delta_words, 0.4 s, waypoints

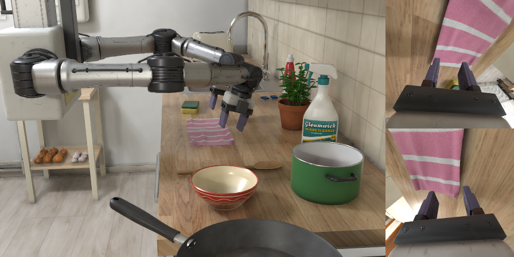R 119 446 1365, -29 96 -5, 92 29 25, 54. L 89 445 1585, -29 96 -4, -92 -29 -25, 41. Base. Camera 1415, -1 32 95, 100 2 0

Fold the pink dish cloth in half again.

R left 17 up 18 away 10 tipaway 5 ccw 23 tipright 10 open 12 L left 53 up 18 near 13 tipaway 5 ccw 22 tipright 11 open 25 B500500500
